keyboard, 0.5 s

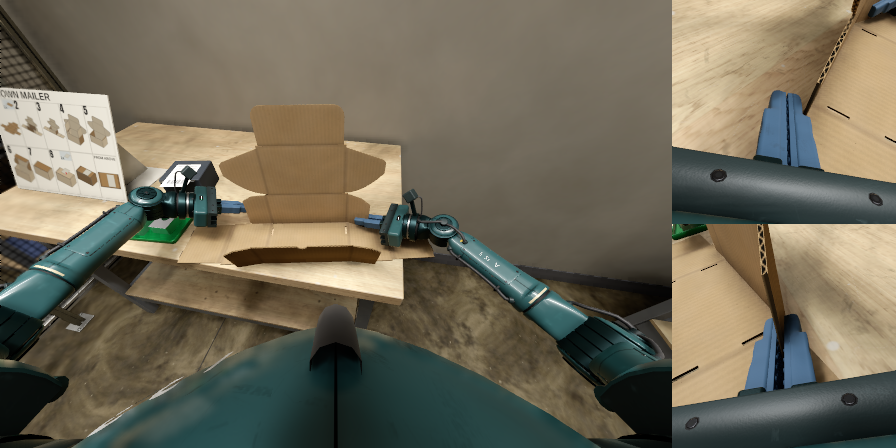R 66 442 430, -88 24 41, 41 -3 91, 3. L -247 419 454, 85 39 35, 38 -1 -92, 0. Base. Head 0 47. Camera 470, 0 73 68, 100 0 0

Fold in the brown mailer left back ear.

R> x3 L> d26 r1 s46 i1 e2 l1 z5
